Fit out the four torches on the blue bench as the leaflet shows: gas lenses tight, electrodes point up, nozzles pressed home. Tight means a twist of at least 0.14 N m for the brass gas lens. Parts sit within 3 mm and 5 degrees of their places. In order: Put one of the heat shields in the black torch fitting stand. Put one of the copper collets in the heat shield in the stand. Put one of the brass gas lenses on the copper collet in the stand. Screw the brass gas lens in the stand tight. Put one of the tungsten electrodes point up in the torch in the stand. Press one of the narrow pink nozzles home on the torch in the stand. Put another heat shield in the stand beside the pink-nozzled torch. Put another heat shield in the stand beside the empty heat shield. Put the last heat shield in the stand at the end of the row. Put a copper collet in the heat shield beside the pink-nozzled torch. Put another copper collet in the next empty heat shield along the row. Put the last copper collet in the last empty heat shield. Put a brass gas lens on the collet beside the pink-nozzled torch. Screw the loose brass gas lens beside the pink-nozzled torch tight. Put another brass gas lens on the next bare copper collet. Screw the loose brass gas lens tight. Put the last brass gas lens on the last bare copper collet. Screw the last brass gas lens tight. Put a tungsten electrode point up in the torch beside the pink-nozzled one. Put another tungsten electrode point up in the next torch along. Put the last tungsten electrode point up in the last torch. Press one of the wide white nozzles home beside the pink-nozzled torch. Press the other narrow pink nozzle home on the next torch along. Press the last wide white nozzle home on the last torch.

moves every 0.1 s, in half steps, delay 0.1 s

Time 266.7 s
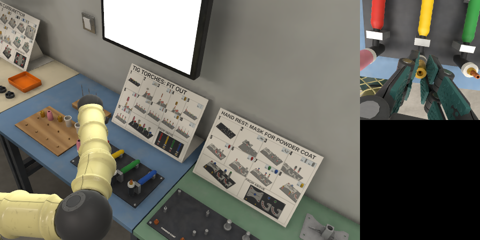C540 R440728456500600499570500429014e463650340

R498498501500530500500
R498498501500530500500
R498498501500530500500
R498498501502530499500
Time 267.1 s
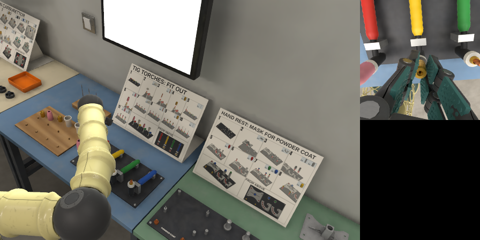C540 R440728456500600499552500415014e462648340

R498498501502530499500
R498498501500530500500
R498498501500530500500
R498498501500532500500
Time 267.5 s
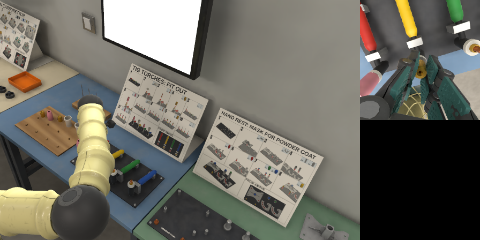C540 R440728456500600500531500405014e462646341

R498498501500530500500
R498498501500530500500
R498498501500530500500
R498498501500530500500
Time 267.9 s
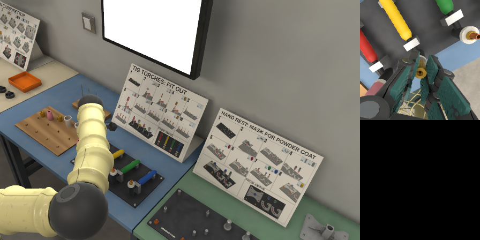C540 R440728456500600500508500400014e461644341

R498498501500524500500
R498498501500514500500
hold
hold
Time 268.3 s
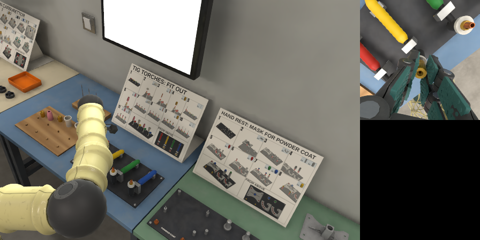C540 R440728456500600500490500400014e460643341

R498498501500502500500
R498498501500526500500
R498500501500558500500
R498500501500574500500
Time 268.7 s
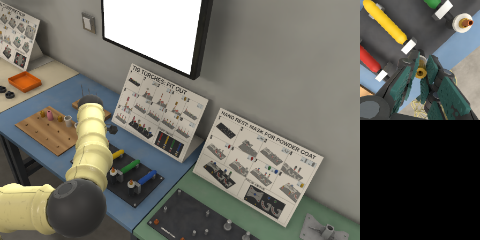C540 R440728456500600500482500402014e460642341

R498498501500574500500e473440513
R498498501500570500500e454404524
R498498501499566498500e439388536
R494498502499564498500e429384549
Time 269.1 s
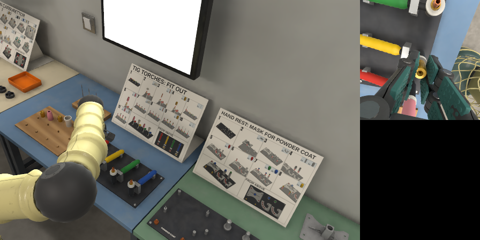C540 R440728456499600500433500426014e454629344

R494500502499564498500e419380561
R495500504498560501500e411384571
R495500504498560501500e398386585
R495500504499560498500e384390598
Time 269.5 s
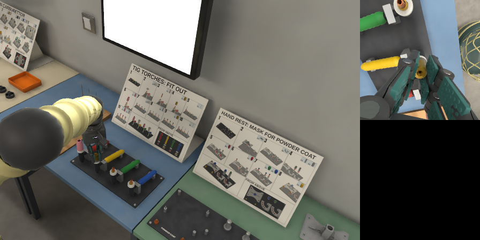C540 R440728456499600500406500466014e437604356

R496498501497562499500e377402610
R496498501497564499500e367412627
R496498501497564499500e361426639
R495500504497560499500e371448638
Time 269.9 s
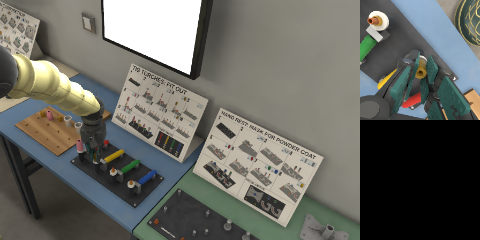C540 R440728456499600501401499513014e412583378

R495500504497556499500e379468632
R495500504497552499500e388484627
R495500504497550499500e412496600
R495500504497546499500
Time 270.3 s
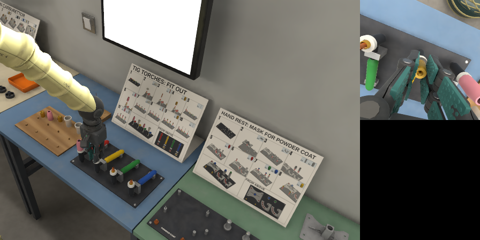C540 R440728456499600501416499554014e387575404

R495500504497528499500
hold
hold
R498500501500500500514
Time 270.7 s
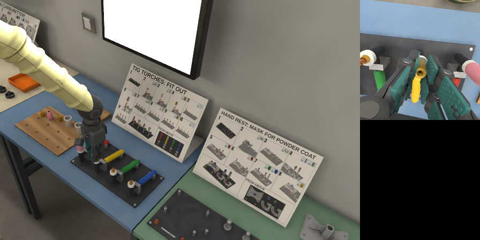C540 R440728456500600500431500572014e379576413

R498500501500500500509
R498500501
hold
hold
